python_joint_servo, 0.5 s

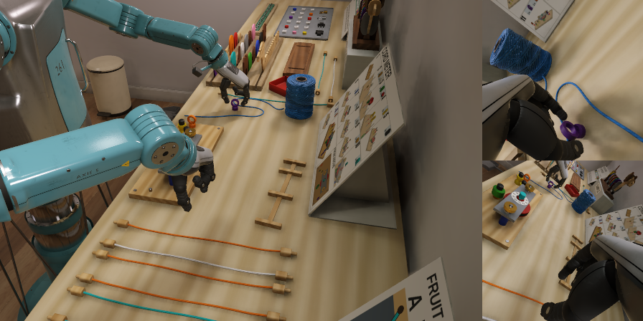R joints -4 81 1 119 96 -53 -30, 390 -340 152, 0 0 -100, 62 79 0, 25, tips 15 19 124, 15 75 125, 7 43 74. L joints 51 39 -59 90 34 -64 24, 559 237 32, -3 22 -98, -94 32 10, 22, tips 15 -21 124, 15 -73 125, 6 -43 74. Torso joints 325. Base. Camera 376 -909 643, 14 79 -59, 98 -18 -1
right.servo_j([-0.072, 1.408, 0.025, 2.070, 1.667, -0.929, -0.529])
right.gripper.move(0.025)
right.move_thumb(0.015, 0.019, 0.124)
right.move_index(0.015, 0.075, 0.125)
right.move_middle(0.007, 0.043, 0.074)
left.servo_j([0.896, 0.675, -1.032, 1.567, 0.586, -1.120, 0.424])
left.gripper.move(0.022)
left.move_thumb(0.015, -0.021, 0.124)
left.move_index(0.015, -0.073, 0.125)
left.move_middle(0.006, -0.043, 0.074)
torso.move(0.325)
base.move(0.000, 0.000, 0.000)

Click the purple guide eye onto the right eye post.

right.move_index(0.015, 0.074, 0.125)
left.gripper.move(0.011)
left.move_thumb(0.015, -0.027, 0.124)
left.move_index(0.015, -0.063, 0.125)
left.move_middle(0.006, -0.044, 0.074)
